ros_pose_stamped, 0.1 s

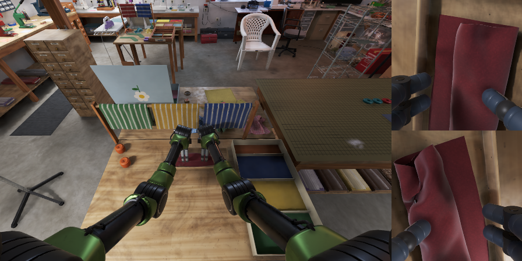R 643 -56 54, -26 2 -97, -96 8 26, 50, tips 0 -34 145, 12 33 146, -12 33 146. L 639 65 54, -25 -1 -97, 97 5 -25, 49, tips 0 34 146, 12 -33 147, -12 -33 146. Base. Head 0 48. Camera 114 0 881, 67 0 -74, 0 -100 0
right_pose: {position: {x: 0.6432, y: -0.0563, z: 0.0536}, orientation: {x: 0.671, y: -0.730, z: -0.095, w: 0.090}}
right_gripper: {position: 0.0502}
right_thumb: {thumb_x: 0.0000, thumb_y: -0.0343, thumb_z: 0.1452}
right_index: {index_x: 0.0115, index_y: 0.0329, index_z: 0.1464}
right_middle: {middle_x: -0.0115, middle_y: 0.0330, middle_z: 0.1465}
left_pose: {position: {x: 0.6393, y: 0.0646, z: 0.0544}, orientation: {x: -0.682, y: -0.720, z: 0.092, w: 0.089}}
left_gripper: {position: 0.0494}
left_thumb: {thumb_x: 0.0000, thumb_y: 0.0337, thumb_z: 0.1457}
left_index: {index_x: 0.0115, index_y: -0.0328, index_z: 0.1466}
left_middle: {middle_x: -0.0115, middle_y: -0.0327, middle_z: 0.1464}
base: {forward: 0.0000, left: 0.0000, turn_left: 0.000}
head: {pan: -0.001, tilt: 0.837}

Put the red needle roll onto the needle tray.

right_pose: {position: {x: 0.6424, y: -0.0563, z: 0.0467}, orientation: {x: 0.671, y: -0.730, z: -0.095, w: 0.090}}
right_gripper: {position: 0.0501}
right_index: {index_x: 0.0115, index_y: 0.0331, index_z: 0.1463}
right_middle: {middle_x: -0.0115, middle_y: 0.0331, middle_z: 0.1464}
left_pose: {position: {x: 0.6395, y: 0.0646, z: 0.0475}, orientation: {x: -0.682, y: -0.720, z: 0.092, w: 0.089}}
left_gripper: {position: 0.0496}
left_thumb: {thumb_x: 0.0000, thumb_y: 0.0337, thumb_z: 0.1450}
left_index: {index_x: 0.0115, index_y: -0.0327, index_z: 0.1465}
head: {pan: -0.004, tilt: 0.837}
